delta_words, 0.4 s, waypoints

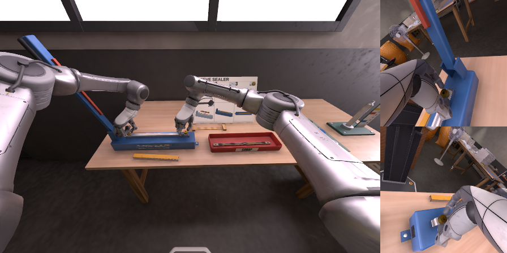R -24 458 493, -2 100 1, -67 -1 -75, 13, tips 16 30 122, 18 72 123, 7 47 80, -11 44 71. L -323 458 480, -1 100 0, 66 0 75, 13, tips 16 -30 122, 18 -72 124, 7 -47 80, -11 -44 71. Base. Head 0 40. Camera 549, 0 65 76, 100 0 0

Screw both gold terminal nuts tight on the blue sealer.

R near 2 ccw 16 tipright 1 open 1t500500500i500500501m500500500r500500501 L ccw 16 close 1t500501499i500501500m500500500r500500500 B500500500 E497499
